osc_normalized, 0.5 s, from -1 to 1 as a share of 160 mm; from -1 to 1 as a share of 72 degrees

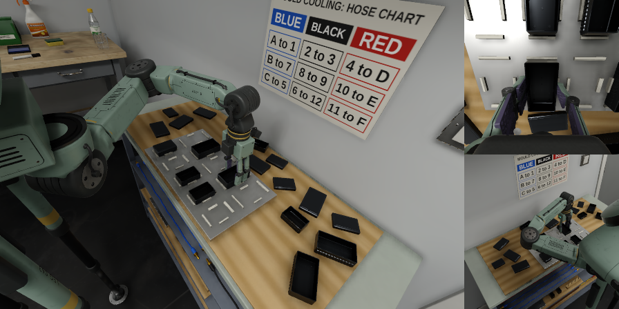R 613 -117 901, 0 0 -100, 0 100 0, 52. Base. Camera 280 -469 1392, 51 57 -65, 78 -62 7

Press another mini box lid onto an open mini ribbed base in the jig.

[0.001, 0.000, 0.072, 0.002, -0.001, 0.000, -0.11, 0.000, 0.000, 0.000]
